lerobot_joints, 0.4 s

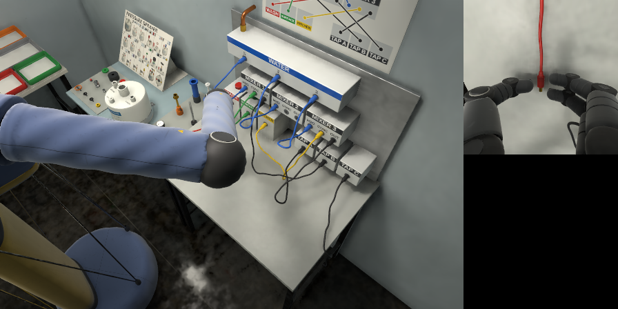R joints 72 45 -106 98 -67 -21 139, 677 -312 836, 2 -9 -100, 100 5 1, 24, tips 0 -24 159, 15 22 160, -15 22 160. Torso joints 926. Base. Camera 255 -969 1961, 35 49 -80, 76 -64 -6
{"j1.pos": 71.8, "j2.pos": 44.7, "j3.pos": -105.9, "j4.pos": 98.2, "j5.pos": -66.7, "j6.pos": -21.1, "j7.pos": 139.5, "grip.pos": 16, "thumb_x.pos": 0.0, "thumb_y.pos": -24.1, "thumb_z.pos": 158.8, "index_x.pos": 15.2, "index_y.pos": 22.2, "index_z.pos": 160.2, "middle_x.pos": -15.2, "middle_y.pos": 22.3, "middle_z.pos": 160.3, "t1.pos": 925.7, "forward.pos": 0.0, "left.pos": 0.0, "turn_left.pos": 0.0}

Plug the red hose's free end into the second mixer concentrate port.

{"j1.pos": 71.6, "j2.pos": 44.7, "j3.pos": -105.8, "j4.pos": 97.9, "j5.pos": -66.3, "j6.pos": -21.2, "j7.pos": 139.1, "grip.pos": 16, "thumb_x.pos": 0.0, "thumb_y.pos": -23.6, "thumb_z.pos": 158.8, "index_x.pos": 15.2, "index_y.pos": 22.3, "index_z.pos": 160.1, "middle_x.pos": -15.2, "middle_y.pos": 22.4, "middle_z.pos": 160.2, "t1.pos": 925.7, "forward.pos": 0.2, "left.pos": 0.0, "turn_left.pos": 0.0}
